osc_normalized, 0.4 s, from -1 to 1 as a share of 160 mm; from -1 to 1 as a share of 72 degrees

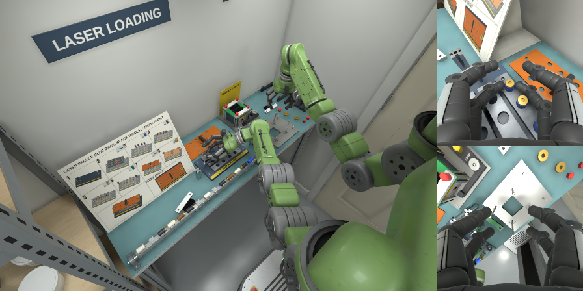R 595 -358 165, 4 -4 -100, -66 -75 0, 53, tips 19 -34 146, 18 34 147, -18 34 146, -18 -34 147. L 663 16 45, 49 73 -48, 83 -56 0, 34, tips 18 25 147, 18 -25 147, -18 -16 148, -18 16 148. Base. Camera 151 381 874, 48 -40 -78, -64 -77 0

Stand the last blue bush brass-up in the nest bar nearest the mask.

[-0.031, 0.090, -0.008, 0.012, 0.004, -0.021, 0.15, 0.000, 0.000, 0.000, 0.000, 0.000, 0.000, 0.000, 0.000, 0.000, 0.000, 0.000, 0.000, -0.013, 0.044, 0.139, -0.004, 0.005, -0.011, 0.52, 0.000, -0.022, 0.000, 0.000, 0.017, 0.000, 0.000, -0.037, -0.006, 0.000, 0.038, -0.006, 0.000, 0.000, 0.000]
